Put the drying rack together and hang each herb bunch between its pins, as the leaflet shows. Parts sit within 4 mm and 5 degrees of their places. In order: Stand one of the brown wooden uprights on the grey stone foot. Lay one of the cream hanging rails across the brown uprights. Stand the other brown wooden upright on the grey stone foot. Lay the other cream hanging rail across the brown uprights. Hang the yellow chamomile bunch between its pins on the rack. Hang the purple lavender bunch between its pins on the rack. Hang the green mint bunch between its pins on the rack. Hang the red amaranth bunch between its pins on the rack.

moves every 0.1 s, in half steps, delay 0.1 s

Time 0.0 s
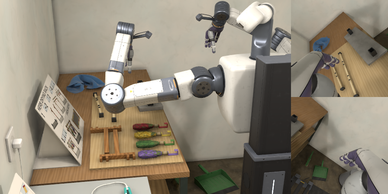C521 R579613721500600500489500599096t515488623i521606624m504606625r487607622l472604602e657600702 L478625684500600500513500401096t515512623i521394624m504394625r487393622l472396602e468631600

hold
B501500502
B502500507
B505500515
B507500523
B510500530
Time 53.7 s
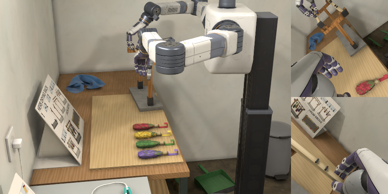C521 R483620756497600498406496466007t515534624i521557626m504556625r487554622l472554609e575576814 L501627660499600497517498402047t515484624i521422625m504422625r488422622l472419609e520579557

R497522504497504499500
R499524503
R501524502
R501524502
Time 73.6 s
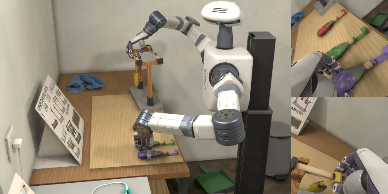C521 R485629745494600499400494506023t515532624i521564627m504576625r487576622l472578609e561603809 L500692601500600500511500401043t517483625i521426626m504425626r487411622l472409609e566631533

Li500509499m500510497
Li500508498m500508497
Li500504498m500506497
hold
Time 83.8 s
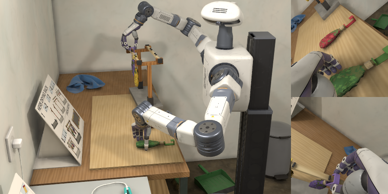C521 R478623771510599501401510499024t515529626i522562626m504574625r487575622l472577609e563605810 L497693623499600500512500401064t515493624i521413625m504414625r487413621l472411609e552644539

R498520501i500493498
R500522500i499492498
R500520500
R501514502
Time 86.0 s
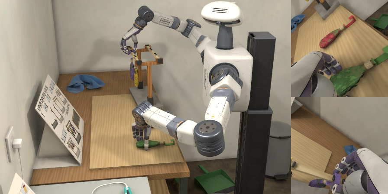C521 R477629771509600502400509502024t514528626i523560626m504574625r487575622l472577609e564607811 L497693623499600500512500401052t516486624i521419626m504419625r487413621l472411609e552644539

Li500505500
Lt500494500i500507500m501508500
Li500510499m501510499
Li500511498m501511498
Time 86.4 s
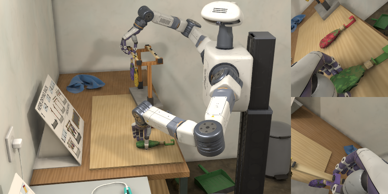C521 R477629771509600502400509502024t514528626i523560626m504574625r487575622l472577609e564607811 L497692623499600500512501401043t517483625i521426626m504425626r487413621l472411609e552644539

Li499511498m500511497
L499502498i499509497
Li499507498m500507497
hold
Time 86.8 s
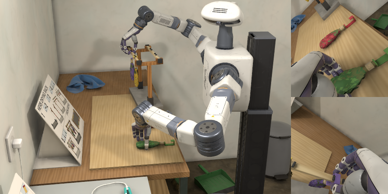C521 R477629771509600502400509502024t514528626i523560626m504574625r487575622l472577609e564607811 L497692623499600500512500401042t517487625i521431625m504429625r487413621l472411609e552644539

L500502500
hold
Rt501503499i500497499 L500498500
Rt500501500i500499500 L500490500
R500504500t500498500i500502500m500502500r500502500l500502500 L498476505501500497500
R500502500t500496500i500504500m500505500r500505500l500505500 L499462516503498492500
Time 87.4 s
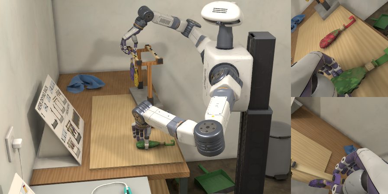C521 R477629771509600502400509502024t514528625i524560626m504574625r487575622l472577609e564607811 L497692623499600500512500401042t517487625i520431625m504429624r487413621l472411609e552644539

R499492498t501488499i501516499m500510500r500510500l500510500 L498452537504498480500
R496478493i499516499m500508500r500508500l501507500 L498444562506496468500e431514537
R494464479498500505500t501493499i498511499m500502500r500501500l500502500 L499442586510496457500
R494456458498498510500m500495500r500495500l500497500 L499442601510494448500
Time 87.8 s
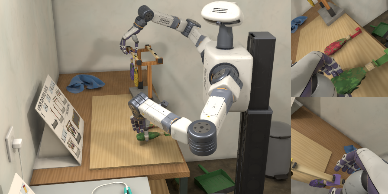C521 R477627770509600502400509502045t515518625i524574626m504583626r487584622l472586610e563606810 L497683630512599503513502401042t517487625i520431625m504429624r487413621l472411609e544645543

R499454431497496513500t500501500i499500500m500493500r500493500l500494500 L501444614511494441500
R506454410497496513500i499499500 L500442616512494440500
R519462396497496513500l500496499e480466483 L496446616512494440500
R537468392496496511500e486466485 L493448615512494440500e429520594
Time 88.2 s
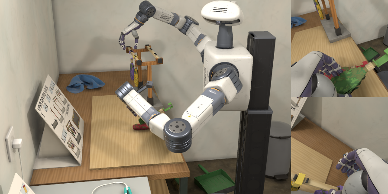C521 R477618756500600501400500499044t515517625i521576625m504576626r487578622l473580610e558600807 L498669654552585513519503402042t517487625i520431625m504429624r487413621l472411609e521652563

R551476389496496509500l500499500e485464483 L490452617512494440500e436518600
R557480386497498508500e478458478 L485452622512494440500e445518604
R557484386496498506500e474450471 L486460623512494440500e455526610
R559478387496498506500 L487466625512494440500e466530611
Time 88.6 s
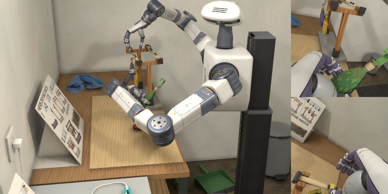C521 R485613736494600499400494498044t515517625i521576625m504576626r487577622l473579609e555594804 L497660675578560520523503403042t517487625i520431625m504429624r487413621l472411609e511655579

R559476394496498506500 L489472615511494443500e479530605
R553480406498498505500 L491474601511496450500e487526594
R542486423 L493480580508496462500
R528490448498498501500 L494490550505498475500
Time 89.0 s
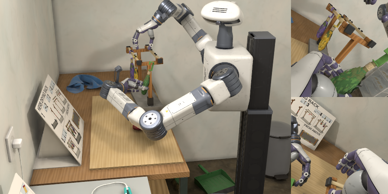C521 R496609715490599498401489497044t515517625i521576625m504576626r487577622l473579609e550582796 L495652698594524526526501404042t517487625i520431625m504429624r487413621l472411609e506660600

R514494470 L496496527502498486500
R505498488
L501498502500498500500
hold
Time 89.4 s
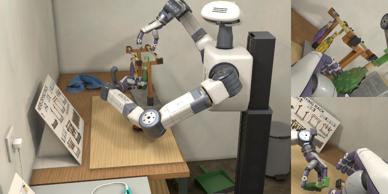C521 R500608708489599497401489496044t515517625i521576625m504576626r487577622l473579609e548577792 L494650706596511527527500404042t517487625i520431625m504429624r487413621l472411609e505662607

R500500500
R500502500
R500510500498498501500
R499522498498496501500
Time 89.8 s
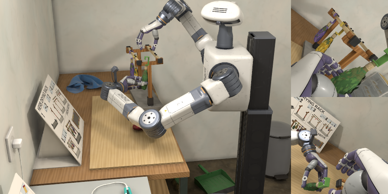C521 R500608708489599497401489496044t515517625i521576625m504576626r487577622l473579609e548577792 L494650706595512528528500404042t517487625i520431625m504429624r487413621l472411609e506662606

R500534500496494502500
R498540501496492502500
R498538501
R497530499
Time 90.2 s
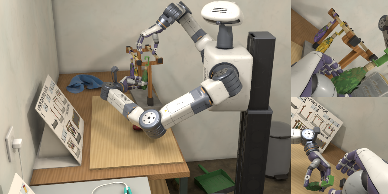C521 R500615708488599494401488492044t515517625i521576625m504576626r487577622l473579609e547582795 L494650706595512528528500404042t517487625i520431625m504429624r487413621l472411609e506662606

R499524498 L500500500
R499516498
R500508500
hold
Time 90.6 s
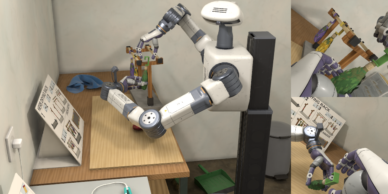C521 R500619707488599494401488491044t515517625i521576625m504576626r487577622l473579609e546583795 L494650705595512528528500404042t517487625i520431625m504429624r487413621l472411609e506662606

hold
hold
Rt501514500i501494501
hold
Ri501494501
